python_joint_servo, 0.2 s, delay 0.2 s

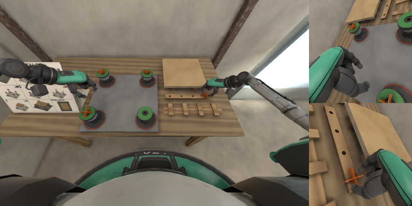R joints 31 56 -39 76 90 -50 -50, 512 -348 30, 0 0 -100, 71 71 0, 20, tips 15 22 125, 15 72 125, 6 43 74, -10 40 66, -21 39 59. L joints 63 96 -74 123 99 -42 -24, 388 304 195, 0 0 -100, -71 70 0, 21, tips 15 -22 124, 15 -72 125, 6 -43 74, -10 -40 66, -21 -39 60. Torso joints 314. Base. Head 0 55. Camera 96 0 577, 53 0 -85, 0 -100 0
right.servo_j([0.544, 0.973, -0.682, 1.322, 1.573, -0.869, -0.869])
right.gripper.move(0.020)
right.move_thumb(0.015, 0.022, 0.125)
right.move_index(0.015, 0.072, 0.125)
right.move_middle(0.006, 0.043, 0.074)
right.move_ring(-0.010, 0.040, 0.066)
right.move_little(-0.021, 0.039, 0.059)
left.servo_j([1.105, 1.672, -1.284, 2.155, 1.727, -0.738, -0.412])
left.gripper.move(0.021)
left.move_thumb(0.015, -0.022, 0.124)
left.move_index(0.015, -0.072, 0.125)
left.move_middle(0.006, -0.043, 0.074)
left.move_ring(-0.010, -0.040, 0.066)
left.move_little(-0.021, -0.039, 0.060)
torso.move(0.314)
base.move(0.000, 0.000, 0.000)
head.move(0.000, 0.959)

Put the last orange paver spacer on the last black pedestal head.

right.servo_j([0.537, 0.947, -0.684, 1.280, 1.579, -0.856, -0.908])
right.gripper.move(0.021)
right.move_index(0.015, 0.071, 0.125)
right.move_ring(-0.010, 0.040, 0.065)
left.move_index(0.015, -0.071, 0.126)
left.move_middle(0.006, -0.043, 0.075)
